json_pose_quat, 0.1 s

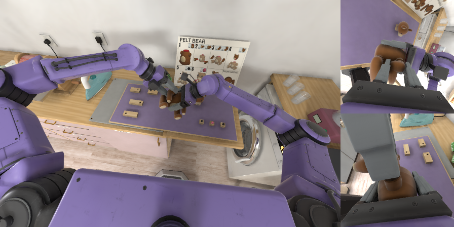R 481 34 147, 0 77 -64, 100 0 0, 79. L 479 40 221, 2 -66 -75, 0 -75 66, 38. Base. Head 6 58. Camera 119 7 617, 53 5 -85, 10 -99 0
{"right": {"position": [0.481, 0.034, 0.147], "rotation": [0.301, -0.640, -0.640, -0.299], "gripper": 0.079}, "left": {"position": [0.479, 0.040, 0.221], "rotation": [0.352, 0.936, 0.002, 0.009], "gripper": 0.038}, "base": [0.000, 0.000, 0.000], "head": [0.101, 1.014]}

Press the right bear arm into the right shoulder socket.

{"right": {"position": [0.481, 0.034, 0.149], "rotation": [0.300, -0.639, -0.642, -0.299], "gripper": 0.069}, "left": {"position": [0.479, 0.035, 0.216], "rotation": [0.350, 0.937, 0.002, 0.009], "gripper": 0.029}, "head": [0.100, 1.013]}
